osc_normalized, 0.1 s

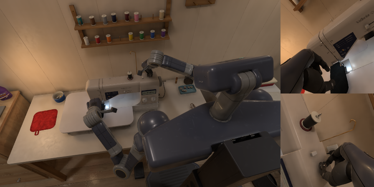R 529 107 1054, 7 -28 -96, 92 40 -5, 1, tips 16 37 123, 16 60 125, 7 45 63, -10 43 56, -22 42 51. L 401 454 973, 31 2 -95, -95 -6 -31, 12, tips 15 -28 125, 15 -66 126, 6 -44 74, -10 -40 66, -22 -39 60. Base. Camera -184 306 1749, 63 -11 -77, -22 -97 -4

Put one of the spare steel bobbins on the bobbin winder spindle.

[0.000, 0.002, 0.000, 0.000, 0.000, 0.000, 0.90, 0.001, -0.012, 0.001, -0.001, 0.011, 0.002, 0.000, 0.000, 0.000, 0.000, 0.000, 0.000, 0.000, 0.000, 0.000, 0.000, 0.000, 0.000, 0.000, 0.000, 0.000, 0.74, 0.000, 0.000, 0.000, 0.000, 0.000, 0.000, 0.000, 0.000, 0.000, 0.000, 0.000, 0.000, 0.000, 0.000, 0.000, 0.000, 0.000, 0.000]
